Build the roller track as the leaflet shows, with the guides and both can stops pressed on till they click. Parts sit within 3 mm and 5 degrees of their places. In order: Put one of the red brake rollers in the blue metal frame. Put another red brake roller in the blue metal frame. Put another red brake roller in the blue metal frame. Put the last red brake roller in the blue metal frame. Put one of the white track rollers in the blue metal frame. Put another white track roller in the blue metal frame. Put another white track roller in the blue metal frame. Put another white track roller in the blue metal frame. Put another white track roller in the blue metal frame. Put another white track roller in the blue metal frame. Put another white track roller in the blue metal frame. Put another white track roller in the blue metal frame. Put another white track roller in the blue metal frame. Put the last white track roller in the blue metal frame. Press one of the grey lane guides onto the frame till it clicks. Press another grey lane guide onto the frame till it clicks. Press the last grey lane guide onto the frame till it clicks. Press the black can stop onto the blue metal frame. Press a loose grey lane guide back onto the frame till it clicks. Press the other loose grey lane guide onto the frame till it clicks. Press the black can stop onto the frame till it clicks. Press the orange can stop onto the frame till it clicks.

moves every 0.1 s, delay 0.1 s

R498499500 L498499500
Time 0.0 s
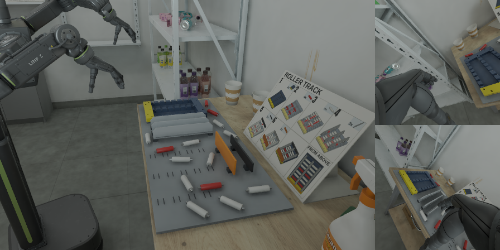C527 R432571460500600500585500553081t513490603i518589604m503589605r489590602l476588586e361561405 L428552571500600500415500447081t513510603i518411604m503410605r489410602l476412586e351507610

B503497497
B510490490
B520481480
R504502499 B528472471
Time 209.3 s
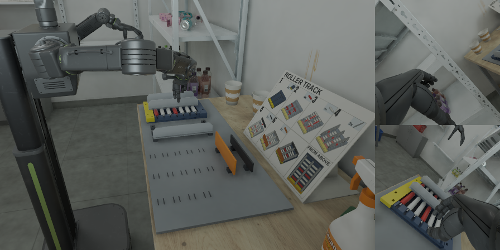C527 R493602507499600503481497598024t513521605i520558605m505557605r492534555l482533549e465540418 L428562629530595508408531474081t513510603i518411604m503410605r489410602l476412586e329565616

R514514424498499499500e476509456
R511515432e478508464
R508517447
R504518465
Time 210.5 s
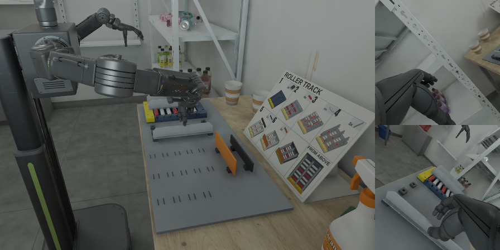C527 R498611477499600501480499598024t513521605i520557605m505557605r492534555l482533549e456545404 L428562629530595509408531474081t513510603i518411604m503410605r489410602l476412586e329565616

R498518499
R498520499
R498517499
R498513499
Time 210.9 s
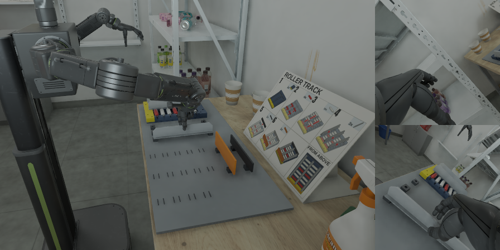C527 R498618476499600500480499598024t513521605i520557605m505557605r492534555l482533549e457547405 L428562629530595509408531474081t513510603i518411604m503410605r489410602l476412586e329565616

hold
R499503499
hold
hold
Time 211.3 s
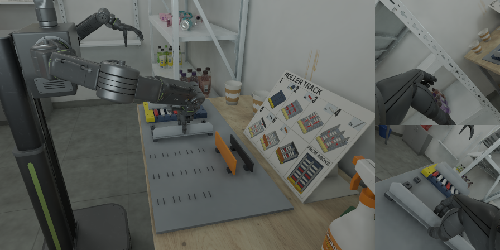C527 R498620476499600501480499598024t513521605i520557605m505557605r492534555l482533549e457548405 L428562629530595509408531474081t513510603i518411604m503410605r489410602l476412586e329565616

hold
Rt500506500i500496500m500495500
R499500499
Rt500505500i500495500m500495500
Rt500505500i500495500m500495500
Rt500505500i500495500m500495500
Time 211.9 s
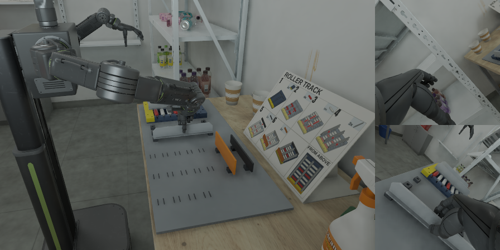C527 R498620476499600500480499598014t513527605i520553605m505553605r492534555l482533549e457548405 L428562629530595509408531474081t513510603i518411604m503410605r489410602l476412586e329565616

Rt500505500i500495500m500495500
Rt500505500i500495500m500495500
Rt500505500i500495500m500495500
Rt500501500i499494500m500500499
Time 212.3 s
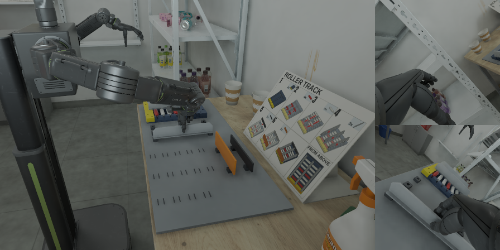C527 R498620476499600501480499598002t513532605i521547606m505547606r492534555l482533549e457548405 L428562629530595509408531474081t513510603i518411604m503410605r489410602l476412586e329565616

Rt501515494i498493497m499493496r500500499
Rt504529484i496487493m499487492r500500497l500500498
Rt506538475i495482489m499483489l501500498
R499499500t506535477r500500498
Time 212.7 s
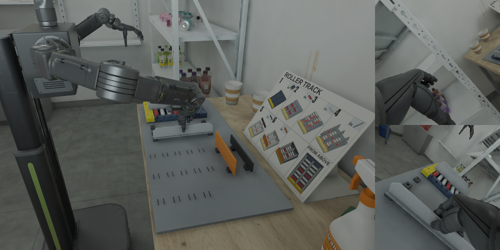C527 R498620476499600500480499598000t512535604i519546605m504546605r492534553l482533548e457548405 L428562629530595509408531474081t513510603i518411604m503410605r489410602l476412586e329565616

R499496500i496481490m500482489r500500498l501501498
R499494500r500500498l500500498
R499491499r500500498l500500498
R499487502
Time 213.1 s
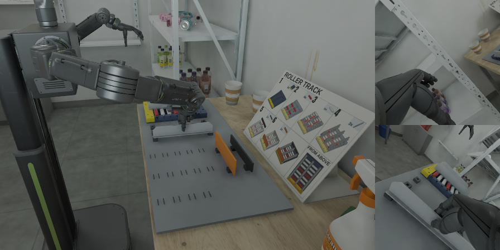C527 R497619476500600501480499598000t513535604i520545605m505546605r492534551l482534546e457548405 L428562629530595509408531474081t513510603i518411604m503410605r489410602l476412586e329565616

R498482506t505534478r500500498l500500498e502490501
R496478518e505488507
R493476533e511487516
R490478548r500501499l500501499e516487525
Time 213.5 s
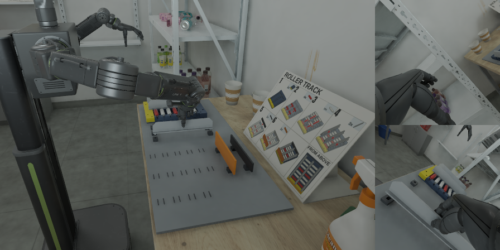C527 R497614478500600501480499598000t513535604i520545605m505546605r492534549l482534544e457546405 L428562629530595509408531474081t513510603i518411604m503410605r489410602l476412586e329565616

R488481558e520487534
R487485564e521487540
R486489566
R486494564r499501499l500501499
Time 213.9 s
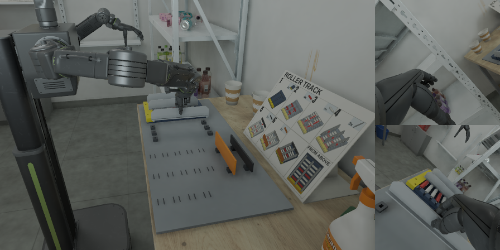C527 R494607498499600500480500598000t513535604i520545605m505546605r492535548l482535543e465540418 L428562629530595509408531474081t513510603i518411604m503410605r489410602l476412586e329565616

R487500558
R490506545
R494512527e508505526
R497513512
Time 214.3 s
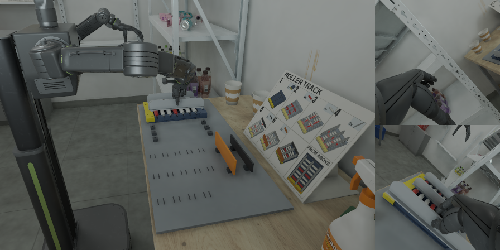C527 R491607515499600500480500598000t513535604i520545605m505546605r491536547l482535542e469540429 L428562629530595509408531474081t513510603i518411604m503410605r489410602l476412586e329565616

R498509502
hold
hold
R499500499
